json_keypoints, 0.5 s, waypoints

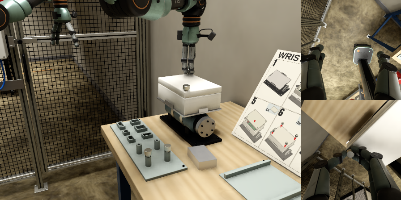R 623 -279 178, 0 0 -100, -97 -26 0, 9, tips 0 -17 145, 12 9 147, -12 9 146. L 547 297 242, 0 0 -100, 0 -100 0, 126, tips 0 75 145, 12 -74 147, -12 -74 147. Base. Camera -179 -666 384, 77 54 -34, 57 -82 -1
{"right": {"points": [623.0, -278.8, 298.0, 637.2, -275.3, 178.0, 609.0, -283.0, 178.0], "thumb": [0.0, -17.2, 144.8], "index": [11.5, 8.7, 146.6], "middle": [-11.5, 9.5, 146.4]}, "left": {"points": [546.5, 297.1, 362.3, 546.6, 224.0, 242.3, 546.6, 370.1, 242.3], "thumb": [0.0, 75.1, 145.4], "index": [11.5, -74.1, 146.5], "middle": [-11.5, -74.1, 146.5]}, "base": [0.0, 0.0, 0.000]}

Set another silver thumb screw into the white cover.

{"right": {"points": [623.3, -277.9, 298.8, 643.0, -273.6, 178.9, 604.8, -282.9, 178.7], "thumb": [0.0, -22.8, 145.0], "index": [11.5, 14.9, 147.1], "middle": [-11.5, 15.6, 146.9]}, "left": {"points": [546.5, 297.3, 362.2, 546.7, 224.3, 242.1, 546.7, 370.4, 242.2]}, "base": [0.2, 0.1, 0.000]}
